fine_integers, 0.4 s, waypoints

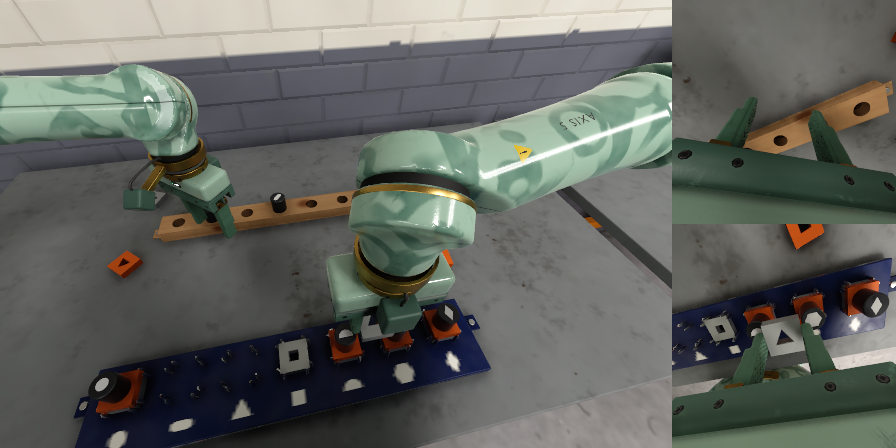R 309 -48 108, 1 1 -100, 19 -98 -1, 40. L 490 214 82, 0 0 -100, 47 88 0, 60. Base. Head 0 49. Camera 173 0 442, 66 0 -75, 0 -100 0
30872,-4798,10827,-31187,-2966,-203,3951,48961,21414,8225,7680,30453,-30,6044,0,0,0,13,8514

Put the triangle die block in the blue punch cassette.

30860,-4836,10874,-31192,-2967,-199,3104,48949,21358,8255,7683,30449,-30,6043,-338,1658,1,39,8507
